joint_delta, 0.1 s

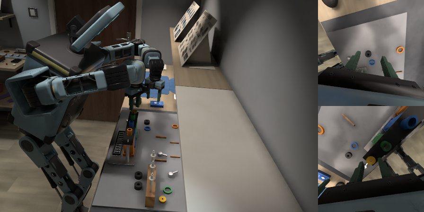R joints 133 -3 -102 98 -73 75 121, 364 97 179, 0 0 -100, -41 -91 0, 41. L joints 123 60 -99 120 94 -86 -45, 430 273 161, 0 0 -100, 97 -26 0, 60. Torso joints 429. Base. Camera 692 -1065 831, -15 87 -47, 97 21 8

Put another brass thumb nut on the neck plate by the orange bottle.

R511523518499518523459499 L495492499500496505508500 B500500500
